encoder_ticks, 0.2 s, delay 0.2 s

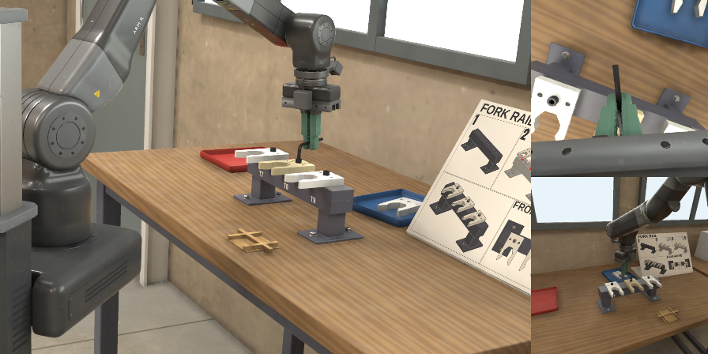R joints 28 43 73 -2 60 -10, 535 -331 148, 4 -6 -100, -28 -96 5, 5. Torso joints 492. Base. Camera -1190 -716 529, 93 26 -25, 28 -96 6
2362,2536,2879,2020,2736,1930,5,492,0,0,2048

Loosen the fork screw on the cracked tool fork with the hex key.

2355,2527,2895,2032,2723,1768,0,492,0,0,2048
